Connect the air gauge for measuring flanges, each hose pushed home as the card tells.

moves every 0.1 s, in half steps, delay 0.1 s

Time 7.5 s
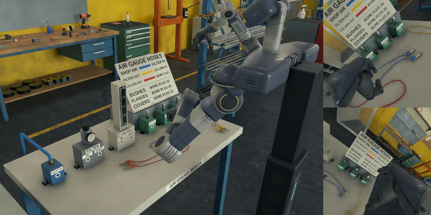C525 R555588622500600500426500567096t515488623i521606624m504606625r487607622l472604602e625587638 L525679577506600503557499418010t518470606i518435607m506456574r490460566l479461560e508652482

L573554580
L568554579501502499500
L563554570501502499500e526502573
L551550559503502500500
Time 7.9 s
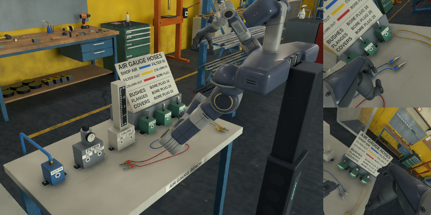C525 R555588622500600500426500567096t515488623i521606624m504606625r487607622l472604602e624587638 L541692594507600503555499416010t518471606i518435607m506456574r490460566l479461560e513655500

L536542544
L520538528
L509528517
hold
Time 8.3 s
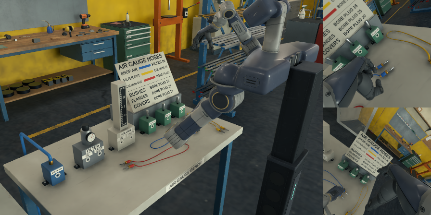C525 R556588622500600500426500567096t515488623i521606624m504606625r487607622l472604602e624587638 L549702603507600504554500416010t518471606i518435607m506456574r490460566l479461560e518656510

hold
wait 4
L500498497
hold
hold
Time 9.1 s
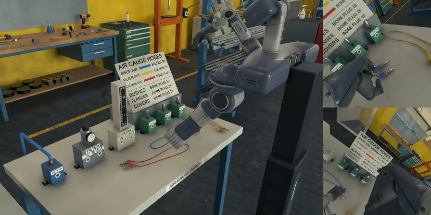C525 R555588622500600500426500567096t515488623i521606624m504606625r487607622l472604602e625587638 L549702604507600505554500416010t518471606i518435607m506456574r490460566l479461560e519656511

L501512504500498500500
L504526510500494500500
L504536510500492500500e510500515
L501536507500494500500
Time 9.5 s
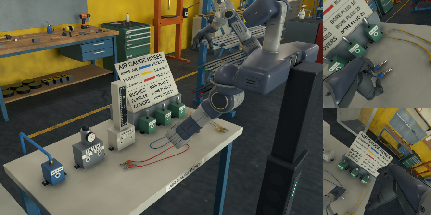C525 R555588622500600500426500567096t515488623i521606624m504606625r487607622l472604602e625587638 L549706606507600505557500417010t518471606i518435607m506456574r490460566l479461560e520656512

L500528506500496500500
L500518500500496500500
L500508497
hold
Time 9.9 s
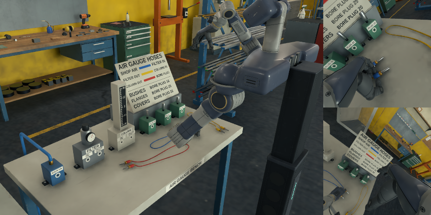C525 R555588622500600500426500567096t515488623i521606624m504606625r487607622l472604602e625587638 L549712607507600504559499419010t518471606i518435607m506456574r490460566l479461560e522657514

hold
Lt500496500i500504500
Lt500495500
Li500505500
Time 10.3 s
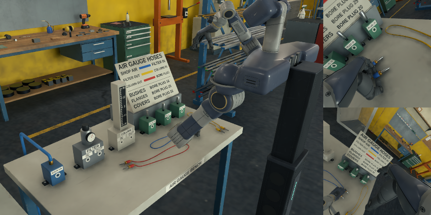C525 R555588622500600500426500567096t515488623i521606624m504606625r487607622l472604602e625587638 L549712607507600505559500419007t518469606i518437608m506456574r490460566l479461560e522657514

Li501505500
Li501505500
Lt500500499i500503499r500500499
Lt501492495i501508494m500500497r500500497l500500498
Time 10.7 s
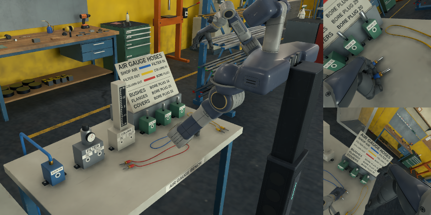C525 R555588622500600500426500567096t515488623i521606624m504606625r487607622l472604602e625587638 L549712607507600505559500419003t517467606i518441608m506456574r490460566l479461560e522657514

Lt502485491i503514490l500500497
Lt502484491i503515491m500500497r500500497
Lt502483491i503516491m500500497r500500497l501500497
Lm500500497r500500497
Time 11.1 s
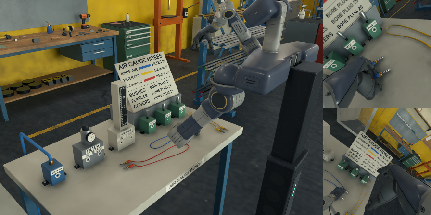C525 R555588622500600500426500567096t515488623i521606624m504606625r487607622l472604602e625587638 L549712607507600505559500419000t518465604i519442606m506456571r490460563l479461557e522657514

Lm500500497r500500497l501499498
Lt503483491m500500497r500500497l500500498
L500496497
L493480490i503516490m500500497r500499497l500500498
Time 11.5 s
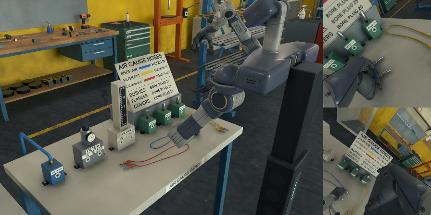C525 R555588622500600500426500567096t515488623i521606624m504606625r487607622l472604602e625587638 L549712607507600505559500419000t517464605i519442607m506456567r490460559l479460554e522657514

L483460480501494499500
L466454463500472497500m500500497
L452458449499450496500m500499498r499499499l500499499e500510475
L443466444499438496500
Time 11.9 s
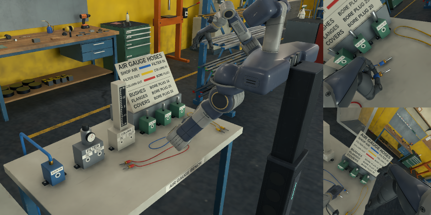C525 R555588622500600500426500567096t515488623i521606624m504606625r487607622l472604602e625587638 L544704602508600506570499428000t518464605i518442607m506456564r490459557l479460552e521658510

L440474444500430494500
L440480444500428494500r500498499l500499499e513510490
L442484442497426494500
L442486442497426494500
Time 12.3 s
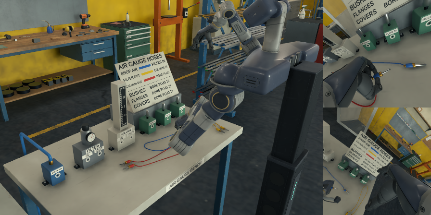C525 R555588622500600500426500567096t515488623i521606624m504606625r487607622l472604602e625587638 L531698590508599510596495472000t518464605i518442607m506455563r490458556l478459551e523661505

L442490442499428493500
L440490441499428496500e504502499
L443492444499430496500
L459494459499448496500
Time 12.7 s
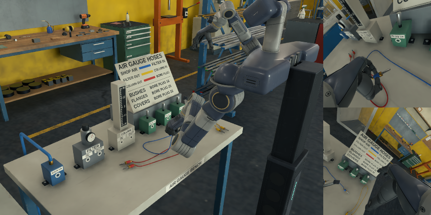C525 R555588622500600500426500567096t515488623i521606624m504606625r487607622l472604602e625587638 L518696578506599514596490526000t518464605i518442607m506455563r490457556l478459551e525662504

L477498475497470497500
L484498482499480499500
L486494489501480499500e511506506
L486494489501480499500e550522510
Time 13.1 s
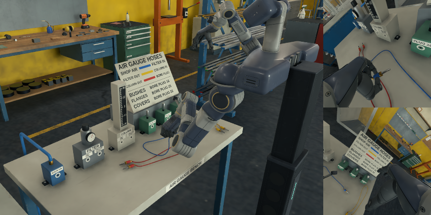C525 R555588622500600500426500567096t515488623i521606624m504606625r487607622l472604602e625587638 L512695573506599515587488548000t518464605i518442607m506455563r490457556l478459551e526663504

L484498485500482500500e575528512
L484502479497480500500e572522512
L481500476499476499500e564514518
L474498472500472497500e560508522
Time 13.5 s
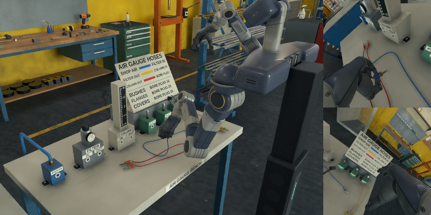C525 R555588622500600500426500567096t515488623i521606624m504606625r487607622l472604602e625587638 L509695570504599515578487561000t518464605i518442607m506455563r490457556l478459551e539667506

L471498469499468499500e553502526
L474498472499470499500e540496528
L486500483500482500500
hold
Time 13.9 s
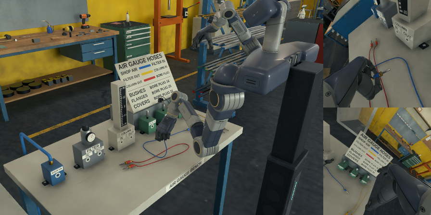C525 R555588622500600500426500567096t515488623i521606624m504606625r487607622l472604602e625587638 L503695565503599515563486576000t518464605i518442607m506455563r490457556l478459551e551668511

L499498496500498500500
L500498497
hold
B500501500
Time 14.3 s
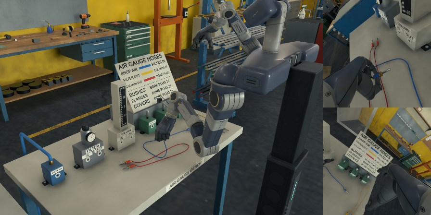C525 R555588622500600500426500567096t515488623i521606624m504606625r487607622l472604602e625587638 L503695564503599515562486577000t518464605i518442607m506455563r490457556l478459551e551668512

B500510500
B501525500
B501540499
B501550500
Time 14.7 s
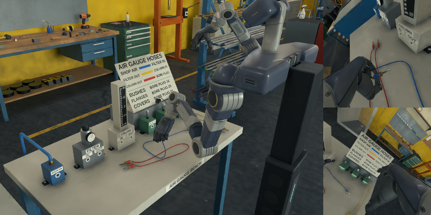C525 R552589619499600499426500567096t515488623i521606624m504606625r487607622l472604602e621587634 L499694561502599515563487577000t518464605i518442607m506455563r490457556l478459551e547668508

B501554500
B502551500
B501541500
B501527500
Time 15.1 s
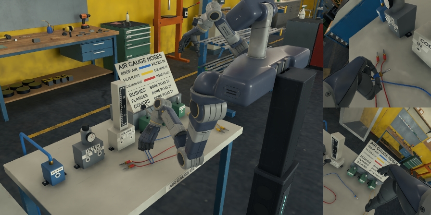C525 R534588599501600501426500567096t515488623i521606624m504606625r487607622l472604602e605587618 L482695542503599516562486577000t518464605i518442607m506455563r490457556l478459551e532668492

B500511500
hold
hold
hold
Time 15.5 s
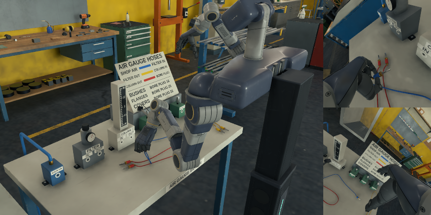C525 R532588598500600500426500567096t515488623i521606624m504606625r487607622l472604602e602587613 L480695540503599515563486577000t518464605i518442607m506455563r490457556l478459551e527668487

hold
hold
hold
hold
